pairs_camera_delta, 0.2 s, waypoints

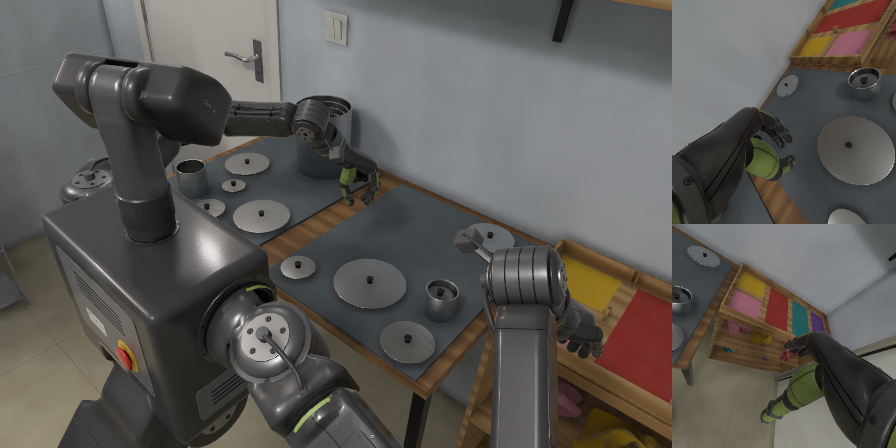R 270 177 688, -3 81 59, 86 -28 42, 96, tips 15 -12 123, 21 106 124, 4 106 125, -13 107 122, -28 104 102. L 50 -55 1135, -2 81 59, -94 19 -28, 18, tips 15 -30 124, 24 -63 125, 6 -63 125, -10 -40 66, -22 -39 59. Base. Camera 1611, 2 -81 -59

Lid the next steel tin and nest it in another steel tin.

R: position x=+0 y=+0 z=+0 rotation rx=+0.0 ry=+0.0 rz=+0.0 | L: position x=-37 y=-20 z=+33 rotation rx=+0.0 ry=-1.7 rz=-1.1 thumb thumb_x=+0 thumb_y=+0 thumb_z=+0 middle middle_x=+0 middle_y=+1 middle_z=+0 ring ring_x=+0 ring_y=+0 ring_z=+0 little little_x=+0 little_y=+0 little_z=+0 | base forward=+0 left=+0 turn_left=+0.0
